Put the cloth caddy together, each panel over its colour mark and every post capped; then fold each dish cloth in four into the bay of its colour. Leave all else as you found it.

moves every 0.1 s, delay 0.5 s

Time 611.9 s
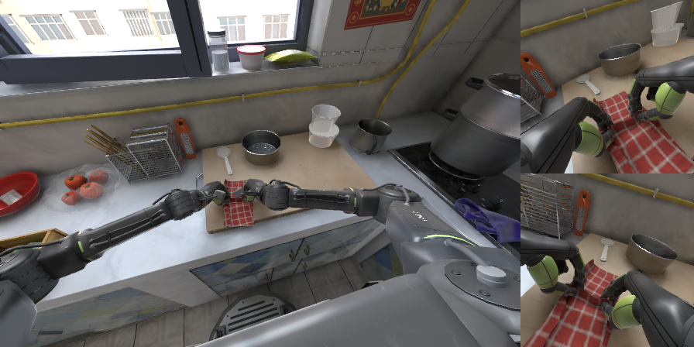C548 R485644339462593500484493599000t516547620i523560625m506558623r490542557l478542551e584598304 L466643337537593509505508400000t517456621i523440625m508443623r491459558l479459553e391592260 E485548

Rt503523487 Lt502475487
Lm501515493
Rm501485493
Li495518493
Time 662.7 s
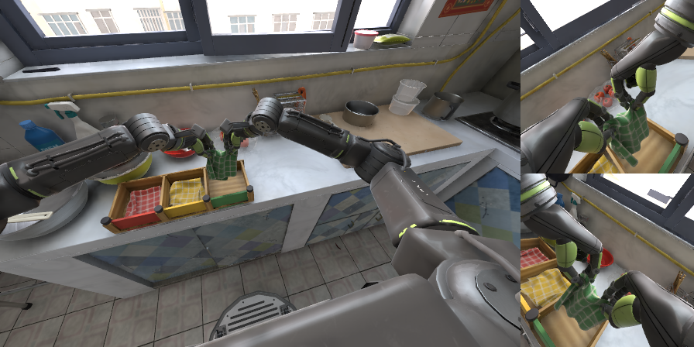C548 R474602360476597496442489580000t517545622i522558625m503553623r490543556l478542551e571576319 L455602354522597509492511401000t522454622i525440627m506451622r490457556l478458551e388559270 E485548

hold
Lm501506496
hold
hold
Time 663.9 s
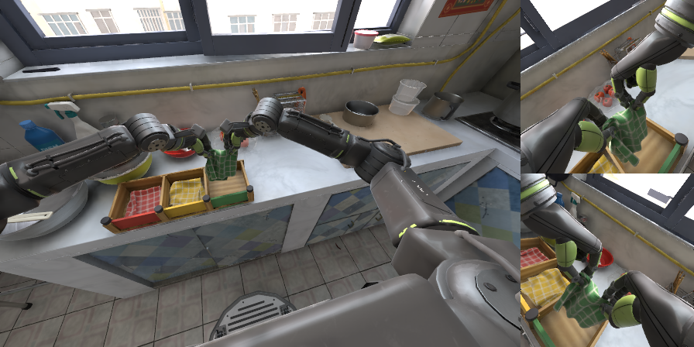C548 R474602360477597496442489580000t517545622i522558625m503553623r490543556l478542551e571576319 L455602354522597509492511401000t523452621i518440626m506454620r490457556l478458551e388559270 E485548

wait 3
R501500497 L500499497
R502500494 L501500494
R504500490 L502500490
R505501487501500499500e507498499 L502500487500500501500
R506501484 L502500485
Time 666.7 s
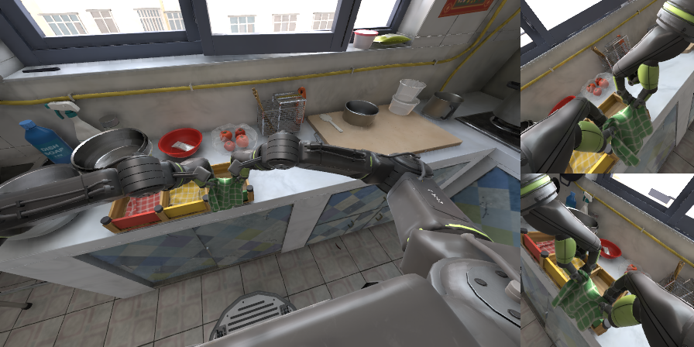C548 R482607333478598497441489580000t520545622i521559626m508553624r490543556l478542551e582580313 L461607327520598509491511401000t523452621i518440626m506454621r490457556l478458551e381562261 E485548

hold
hold
hold
hold
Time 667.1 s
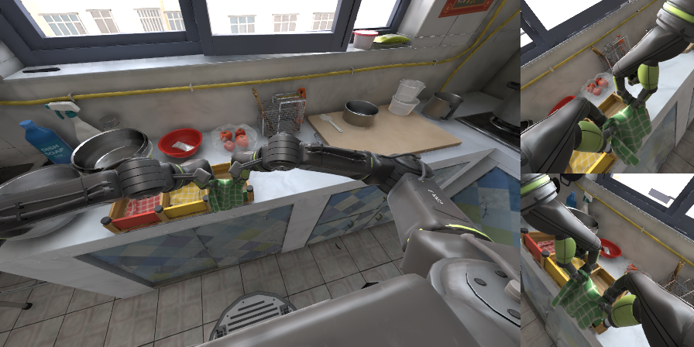C548 R482608332478598497441489580000t521545622i521559626m508553624r490543556l478542551e583580313 L461607326520598508491510401000t523452621i518440626m506454621r490457556l478458551e381562261 E485548

hold
hold
hold
hold
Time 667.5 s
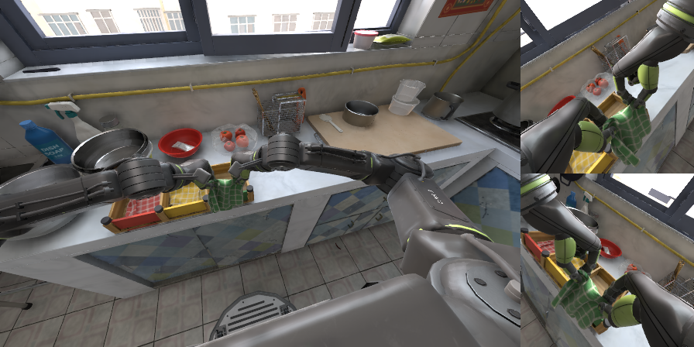C548 R482608332478598497441490580000t521545622i521559626m508553624r490543556l478542551e583580313 L461607326520598508491510401000t523452621i518440626m506454620r490457556l478458551e381562261 E485548

hold
R501501500 L499501500
R501503500 L499503500
R501507501 L500507500
R500511501 L500512500
R500515501500500500500 L500515501
R499516502 L500516502
R498516503 L500516504
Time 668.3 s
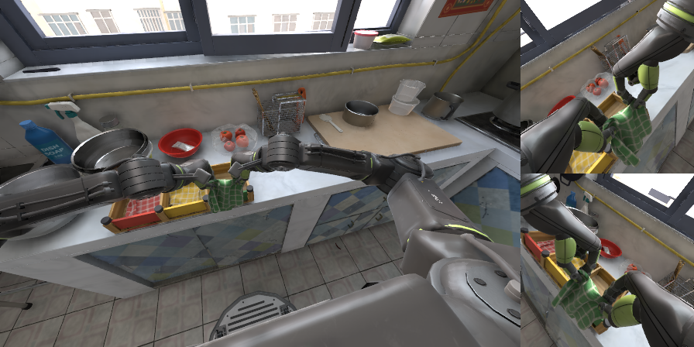C548 R482609332478598497441489580000t521545622i521559626m508553624r490543556l478542551e583581313 L461609326520598509491511401000t523452621i518440626m506454620r490457556l478458551e381563261 E485548

R497514505500500501500 L499515506500499499500
R497512508 L498512508
R497510511 L497509510
R497508513 L497507512
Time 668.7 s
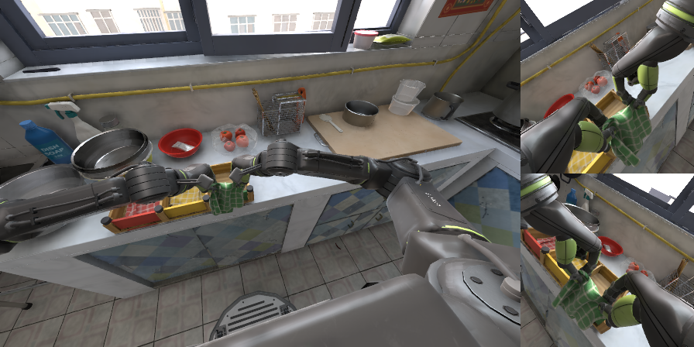C548 R482615333478598497441490580000t520545622i521559626m508553624r490543556l478542551e583584312 L461614327520598508491510401000t523452621i518440626m506454620r490457556l478458551e382566262 E485548

R497507514e495499503 L495507513
R497507515e495498503 L495507514e503500504
R496507515 L495507514501500500500e504499505
R496507515 L495506514
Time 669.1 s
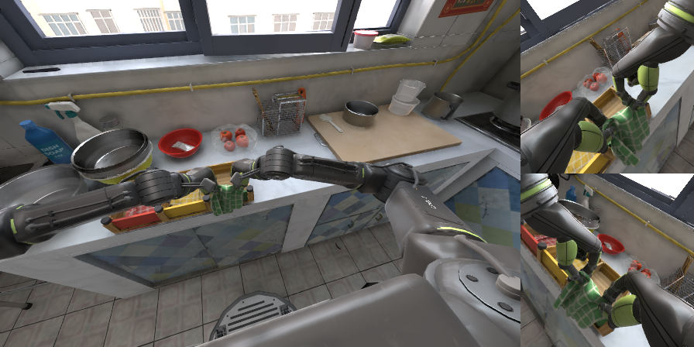C548 R480621338478597497441489580000t520545622i521559626m508553624r490543556l478542551e582586311 L460621332521597508492510401000t523452621i518440626m506454620r490457556l478458551e383570262 E485548

R497507514 L495506514
R497506514 L496506514
R497507514 L496506514
R497507514 L496506514
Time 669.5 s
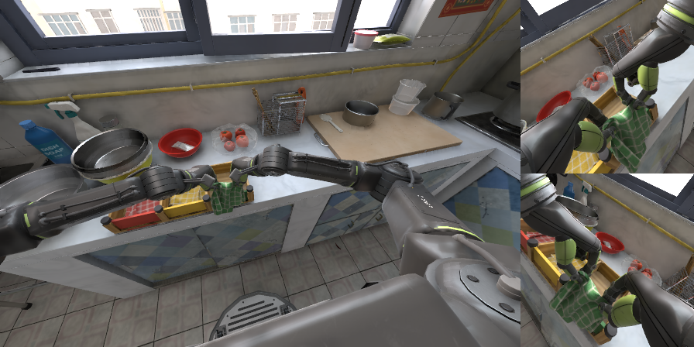C548 R479624343478597496441489580000t520545622i521559626m508553624r490543556l478542551e580586312 L458624337521597509492511401000t523452621i518440626m506454620r490457556l478458551e384570264 E485548

R497506513 L496507513
R497506513 L497507513
R497507513 L497506513
R496507513 L497506512
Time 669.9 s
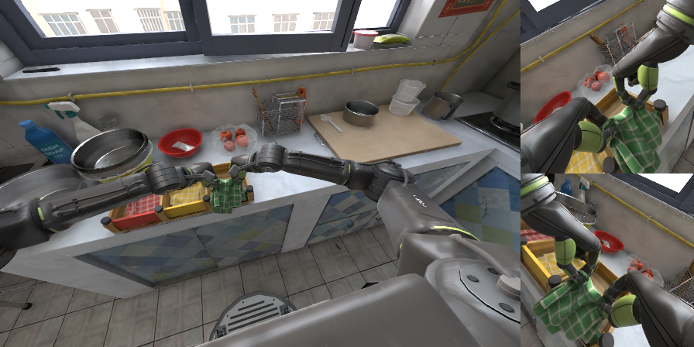C548 R477627350478597496441489580000t520545622i521559626m508553624r490543556l478542551e577587313 L457627344521597509492511401000t523452621i518440626m506454620r490457556l478458551e386571266 E485548

R496506512 L497506511
R497505511 L497505511
R498505510 L497504510
R498505510 L498503510
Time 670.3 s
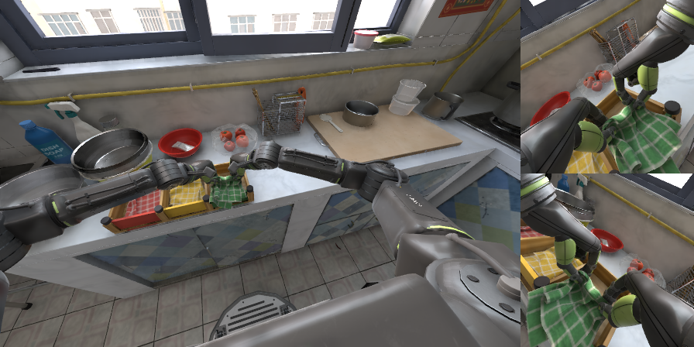C548 R475631356478597496441489580000t520545622i521559626m508553624r490543556l478542551e574588313 L455630350521597509492511401000t523452621i518440626m506454620r490457556l478458551e389572268 E485548

R498504510 L498503510
R498503509 L498503509
R498503507 L498503507
R499501504 L498502504e504497505
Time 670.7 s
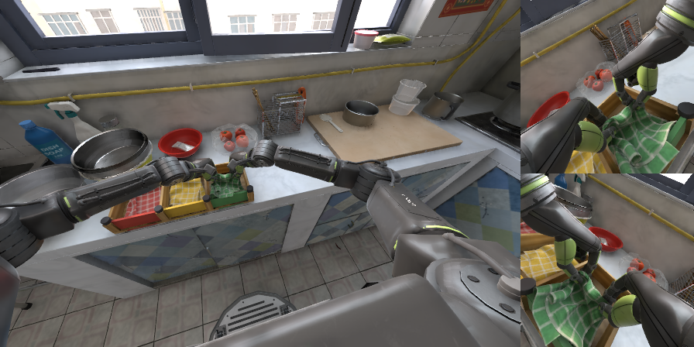C548 R474634361478597496441489580000t520545622i521559626m508553624r490543556l478542551e570588314 L454633355521597509492511401000t523452621i517440626m506454620r490457556l478458551e391573270 E485548

R500500502 L499500502e502497503
hold
L500499499
hold
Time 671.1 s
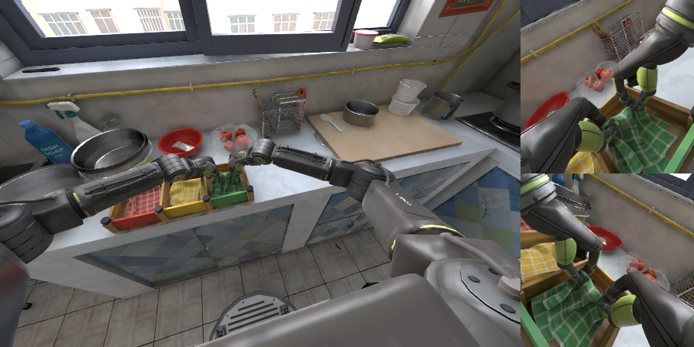C548 R473636365478597496441489580000t520545622i521559626m508553624r490543556l478542551e568589314 L453635359521597509492511401000t523452621i517440626m506454620r490457556l478458551e394574272 E485548

hold
R500499499
hold
hold
R499499498
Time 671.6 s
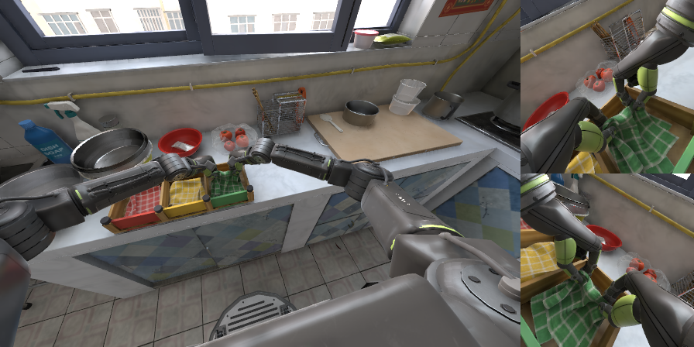C548 R472636366477597497441489580000t520545622i521559626m508553624r490543556l478542551e567589315 L452635360521597509492511401000t523452621i517440626m506454620r490457556l478458551e394573273 E485548

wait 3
Rt499525487i499481492m497488493r500499501l500500501
Rt497513495i500487496m497494497r500498503l500500503
R501498499t495494501i501499499m498505500r500499505l500499505
R501498498t494488502i500503499m499509501r500498505l501498504
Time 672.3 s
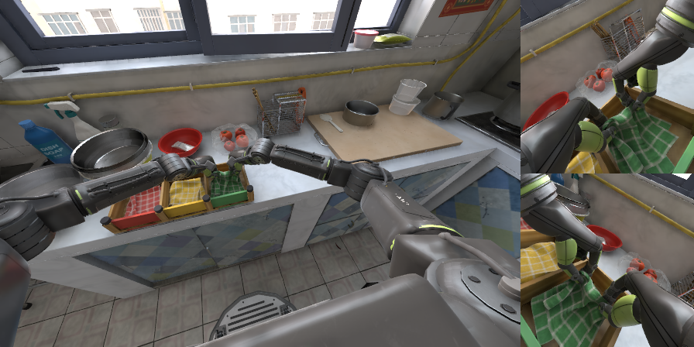C548 R472636366478597497441489580000t520545622i521559626m508553624r490543556l478542551e567589315 L452635360521597509492511401000t523452621i517440626m506454620r490457556l478458551e394573273 E485548

Rt494487501i501504499m500510501r500499504l500499503
Rt497491501m500506501r500500502
Rt499497500i500501500m500501500r500500502l500500502
Rm500499500r500500502
R500498499t501497500i500504500m500503500r500500502
R500497499r500500502l501500501
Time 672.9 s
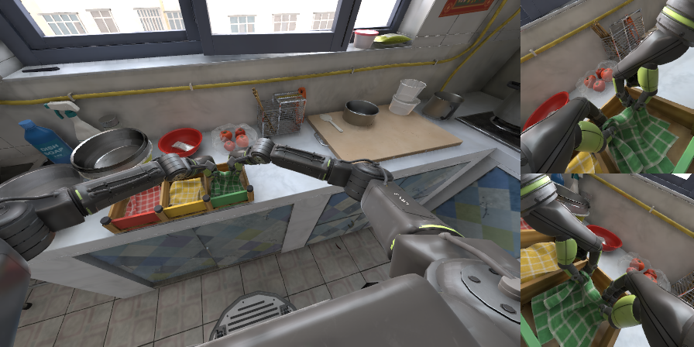C548 R472636366478597497441489580011t515535624i523560625m506560625r490541562l478540556e567589315 L452635360521597509492511401000t523452621i517440626m506454620r490457556l478458551e394573273 E485548

R501494499e500495502
R504491500e502493503
R505489501l500499501
R505488500
R506486501t500498500i500501500m500502500 L500498499
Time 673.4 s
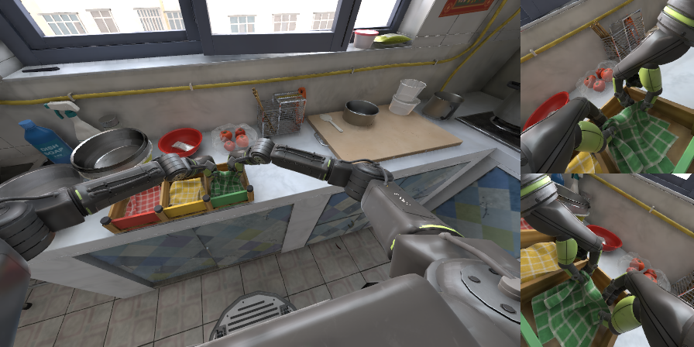C548 R472636366478597497441489580019t515530624i524563625m506563625r490541564l478540558e567589315 L452635360521597509492511401000t523452621i517440626m506454620r490457556l478458551e394573273 E485548

R506487501 L500497499
R509487502499501502500t500497500i500503500m500503500 L500494498500499501500
R513487502497502504500 L501489496499498502500
R517487502496503505500t500496500i500504500m500503500 L502486496499498502500
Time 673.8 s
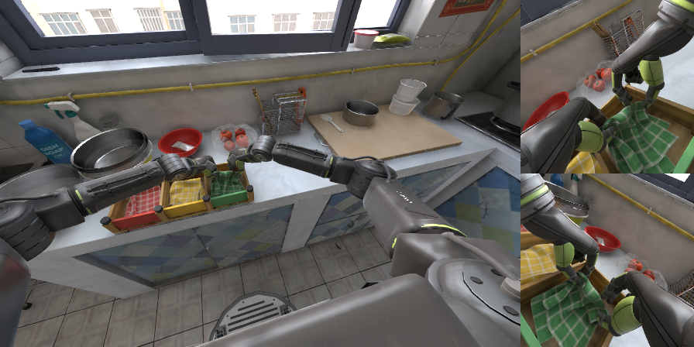C548 R474632366478597497441489580022t515529624i524566625m506565625r490541566l478539559e569586315 L452635360521597509492511401000t523452621i517440626m506454620r490457556l478458551e394573273 E485548

R518486502496503506500 L503484497499498502500
R517486502496503506500t500496500i500504500m500504500 L503483498499498503500
R516485502497503506500 L503482497499498503500
R516486502496503506500t500496500i500503500m500504500 L502480497499498503500
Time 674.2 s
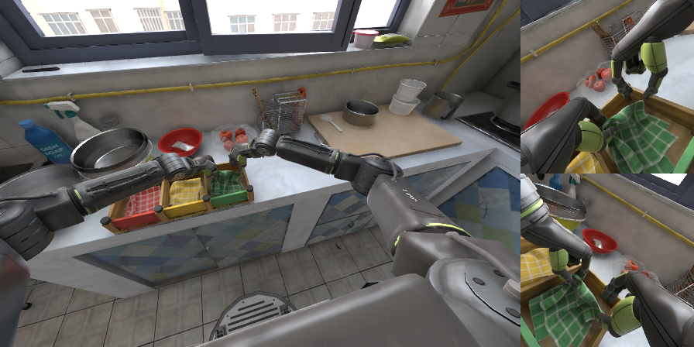C548 R477627367476597496443489581027t515526624i524568625m506568625r490541566l478539559e573584315 L452634360520598509493511401000t523452621i517440626m506454620r490457556l478458551e394572273 E485548

R515487501496503506500 L502479497499498502500
R514487501496503506500 L502478498499498502500
R513485501497504505500 L501478498499497503500e503483505
R510484500497503505500t500497500i500504500m500503500 L502478498499497503500e504484505
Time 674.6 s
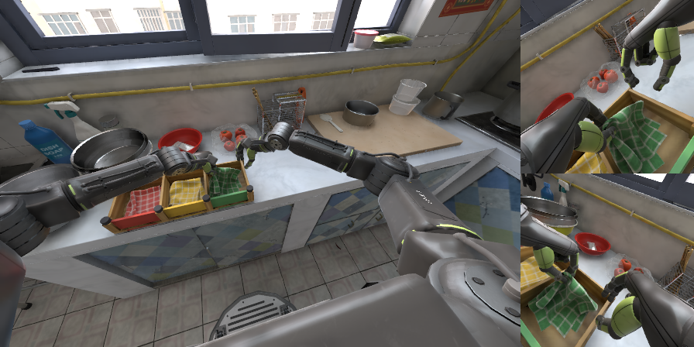C548 R484621369467594492447489584035t515522624i524572625m506572625r490541566l478539559e580582313 L453627359516598508495509400000t523452621i517440626m506454620r490457556l478458551e394568274 E485548

R507483499497503505500 L502478497498498503500e505488505
R506484498497503504500 L501478497498498503500e504488504
R506485498497503503500e502498500 L501478497499497503500e504486504
R506483499497503504500e506495500 L502477497500497503500
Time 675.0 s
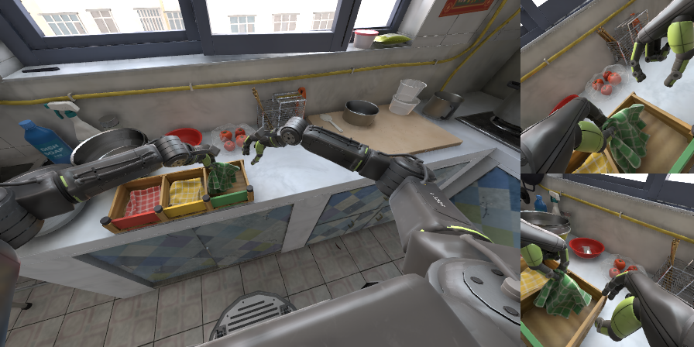C548 R490616370458590488452490587041t515519624i524574625m506575625r490541566l478539559e586581311 L454619358512599507499507400000t523452621i517440626m506454620r490457556l478458551e394563275 E485548

R507483498497503504500 L502477497499498503500
R506486497498502503500 L501481497499498502500
R504488498499502502500 L500485498
R501494499499501501500 L500492498499499501500
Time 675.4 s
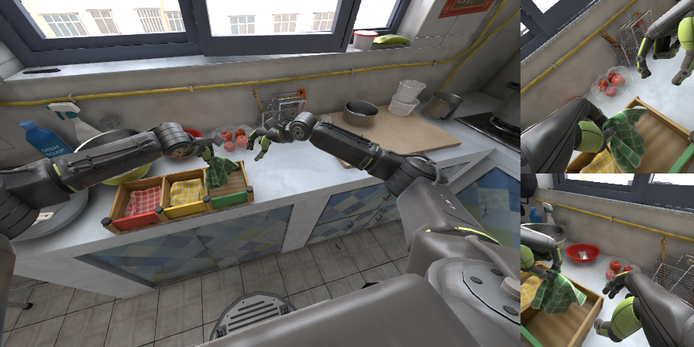C548 R493610369452587486457491590046t515517624i524578625m506577625r490541566l478539559e589580310 L454611358508600505502505400000t523452621i517440626m506454621r490457556l478458551e395558277 E485548

hold
R499498499
hold
hold
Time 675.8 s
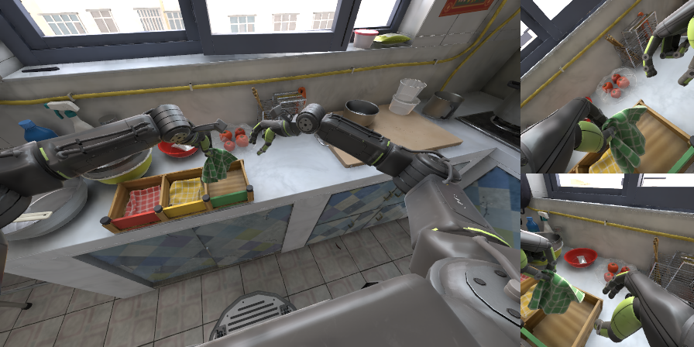C548 R495603369447584485461492592047t515516624i524578625m506577625r490541566l478539559e592577309 L455601357504600505506505400000t523452621i517440626m506454621r490457556l478458551e397553278 E485548

R500499498
hold
L499499499
hold
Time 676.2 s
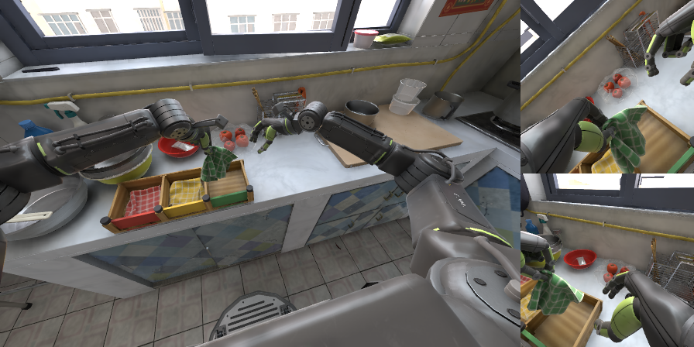C548 R496602369447583485462492592047t515516624i524578625m506577625r490541566l478539559e592577309 L455600357503600504506504400000t523452621i517440626m506454621r490457556l478458551e397552278 E485548

hold
L499499498
hold
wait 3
R496498499499500501500
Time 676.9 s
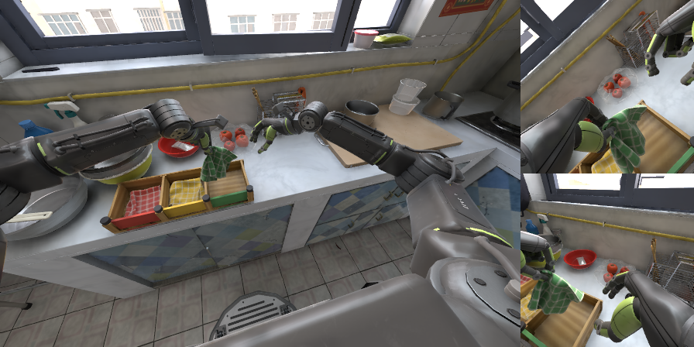C548 R496602369447583485462492592047t515516624i524578625m506577625r490541566l478539559e592577309 L455600357503600504506504400000t523452621i517440626m506454621r490457556l478458551e397552278 E485548

R492497498499501503500
R487496498498501504500
R483496498498502505500
R481495498497502506500
R481496498497502506500
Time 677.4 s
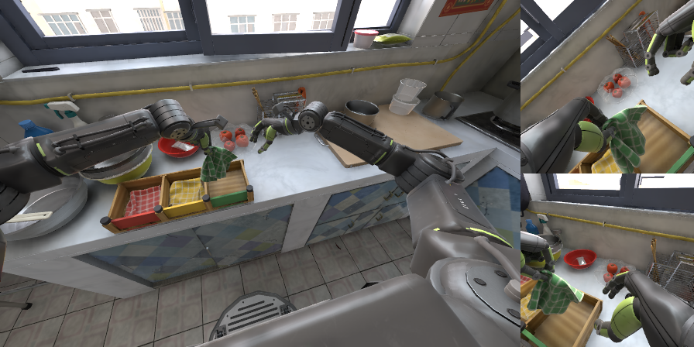C548 R495602369446583484462493592047t515516624i524578625m506577625r490541566l478539559e592577309 L455600357503600504506504400000t523452621i517440626m506454621r490457556l478458551e397552278 E485548

R481496498497502506500
R481497496497502506500
R482498496498501506500
R483499497498501505500
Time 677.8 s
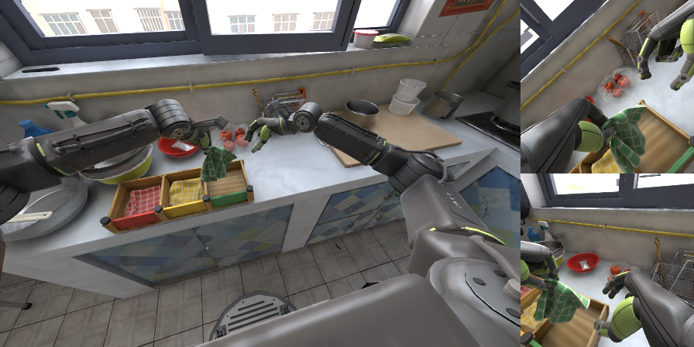C548 R488600369440578483464493593047t515516624i524578625m506577625r490541566l478539559e588579311 L455600357503600504506504400000t523452621i517440626m506454621r490457556l478458551e397552278 E485548

R487502497
R489505496
R491507496
R491507496
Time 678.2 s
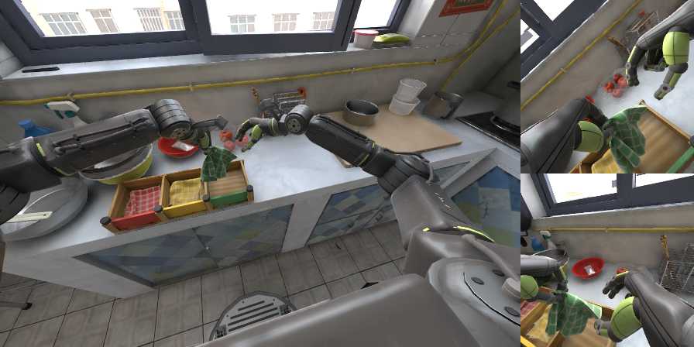C548 R480599368433571481467494594047t515516624i524578625m506577625r490541566l478539559e584581312 L455600357503600504506504400000t523452621i517440626m506454621r490457556l478458551e397552278 E485548

R491506496
R491506496
R491506496
R492506497
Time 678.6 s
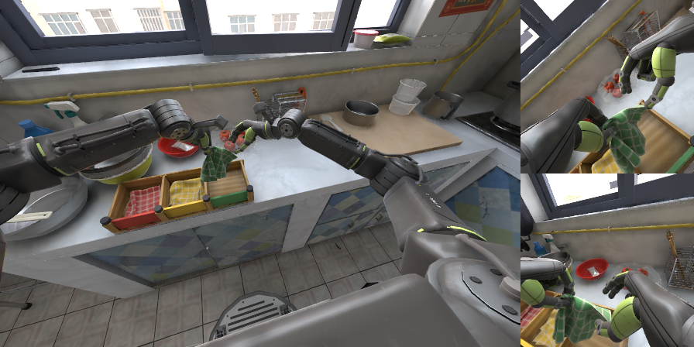C548 R475601367431570480468495595047t515516624i524578625m506577625r490541566l478539559e581583313 L455600357503600504506504400000t523452621i517440626m506454621r490457556l478458551e397552278 E485548

R493505497
R494504497
R494504497
R494504497
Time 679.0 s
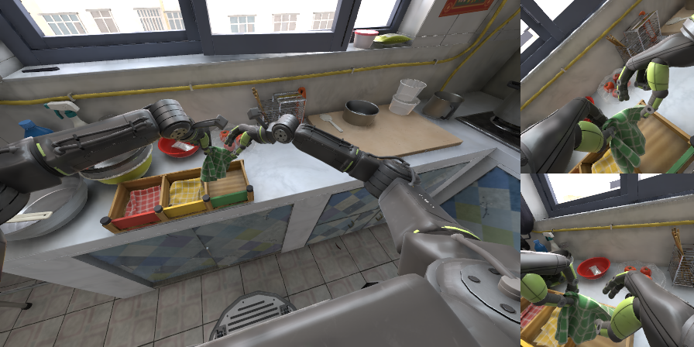C548 R471605366431570480468495595047t515516624i524578625m506577625r490541566l478539559e578585313 L455600357503600504506504400000t523452621i517440626m506454621r490457556l478458551e397552278 E485548

R495504497
R495504498
R496503498e496499501
R497501498
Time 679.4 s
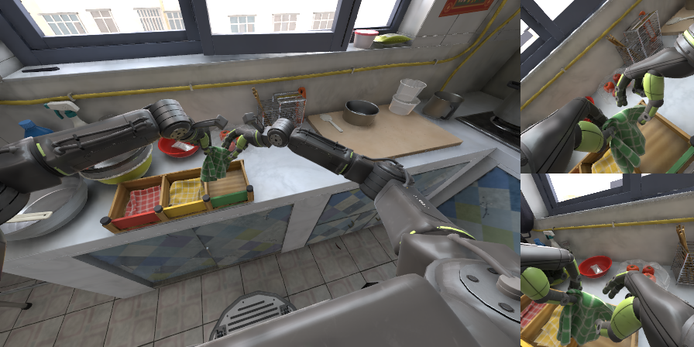C548 R469607365431570480468495595047t515516624i524578625m506577625r490541566l478539559e576587313 L455600357503600504506504400000t523452621i517440626m506454621r490457556l478458551e397552278 E485548

hold
hold
R500499498
hold
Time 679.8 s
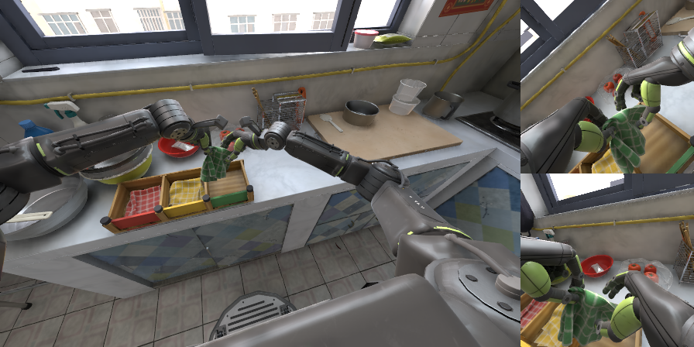C548 R467609364431570480468495595047t515516624i524578625m506577625r490541566l478539559e574588313 L455600357503600504506504400000t523452621i517440626m506454621r490457556l478458551e397552278 E485548

R500499499t500498500i500501500m500502500
R498498499
R496497498
R495497498
R496498498
hold
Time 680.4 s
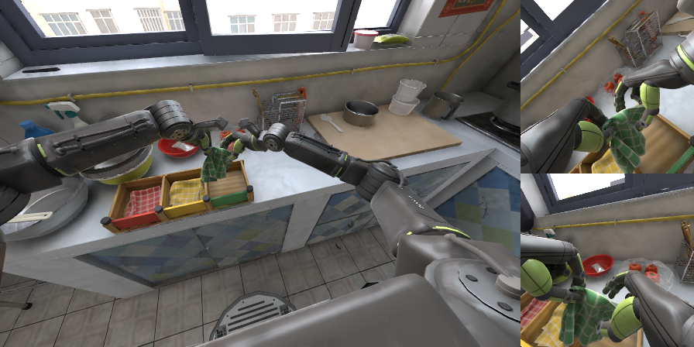C548 R466610364431570480468495595047t515516624i524578625m506578625r490541566l478539559e574588313 L455601357503600504506504400000t523452621i517440626m506454621r490457556l478458551e397552278 E485548

R499499498
Rt500504500i500496500m500496500
Rt501509499i499496500m500496499
Rt500503500i500497500m500497500
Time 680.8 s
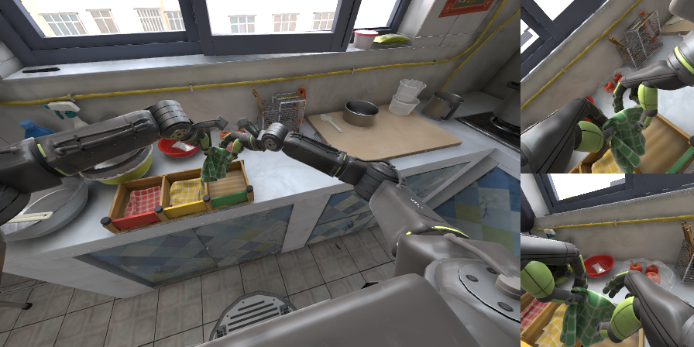C548 R465609364431570480468495595050t515515624i524579625m506579625r490541566l478539559e573588313 L455601357503600504506504400000t523452621i517440626m506454621r490457556l478458551e397552278 E485548

Rt501510499i499495500m500495499r500500499l501500499
Rt500502501i500496501m500496501r500499501l501500500
Rt500501500i500499500m500499500
Rt501512497i500493498m500493498r500500499l500500499
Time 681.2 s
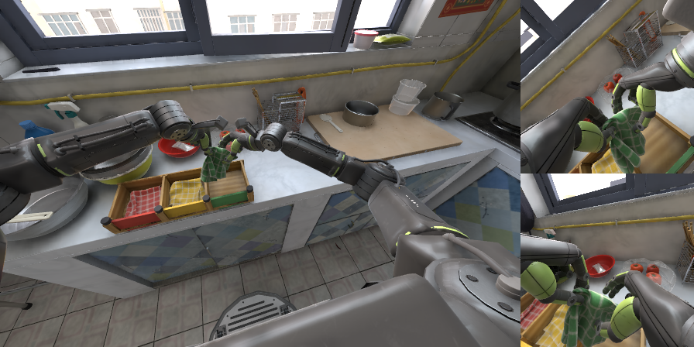C548 R464609364431570480468495595043t515518624i524576625m506576625r490541566l478539559e573588313 L455601357503600504506504400000t523452621i517440626m506454621r490457556l478458551e397552278 E485548

Rt500504499i500496499m500497499r500500499l500500501
Rt500511498i500493499m500494499r500500497l500500498
Rt499494502i500502501m500501501r500500501l500500501
Rt500507499i500497500m500496500r500501500l500500499
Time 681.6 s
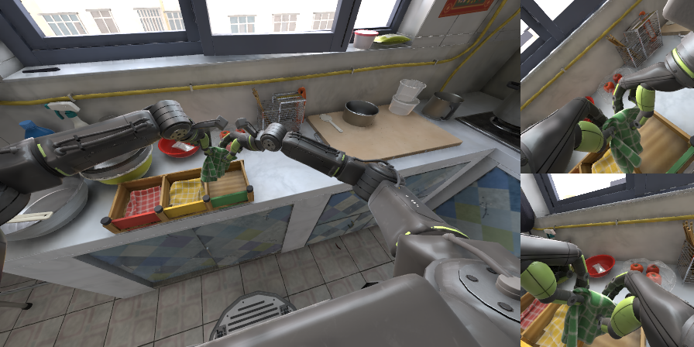C548 R464609364431570480468495595034t516523624i523572626m506572625r490540566l479539559e573588313 L455601357503600504506504400000t523452621i517440626m506454621r490457556l478458551e397552278 E485548

Rt502519494i499491498m499490497r500501498l500501498
Rt503526490i499487496m499487495r500500497l501500497
Rt501514495i499492498m500492497r500500497l501501497
Rt500504499i499496500m500497500r500500497
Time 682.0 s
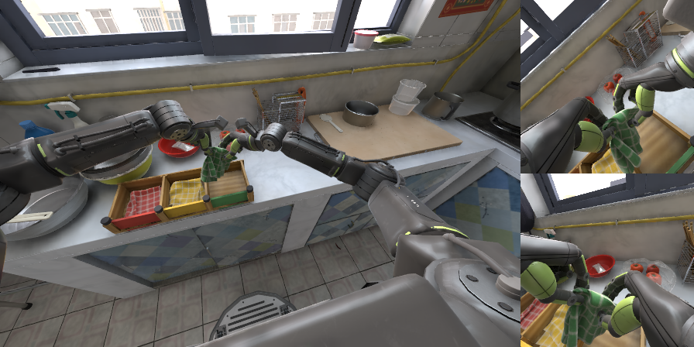C548 R464609364431570480468495595020t516532623i523566624m506567624r490540564l479539558e573588313 L455601357503600504506504400000t523452621i517440626m506454621r490457556l478458551e397552278 E485548

Ri499497500l500500498
Rt500508497i499494498m500495499r500500497l500500498
Rt501515494i499490497m500491497l500500498
Rt502518492i499489496m500490496r500501497l500501498
